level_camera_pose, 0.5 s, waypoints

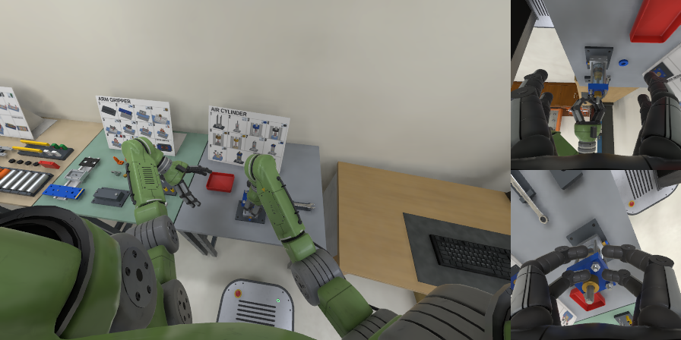R 15 686 321, 0 100 0, -61 0 -79, 15, tips 18 -16 131, 18 15 130, -18 15 131, -18 -15 130. L -216 643 379, 64 76 -10, 15 0 99, 126, tips 18 74 147, 18 -74 147, -18 -74 147, -18 74 147. Base. Camera 844, 0 81 59, 100 0 0
R504671330500600500439500421015t500500500i500500500m500500500r500500500 L446661345564576490515500599126t500500500i500500500m500500500r500500500 B500500500

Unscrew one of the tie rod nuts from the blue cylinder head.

R502673329500600500407500464015i500501500 L446661345564577490515500599126
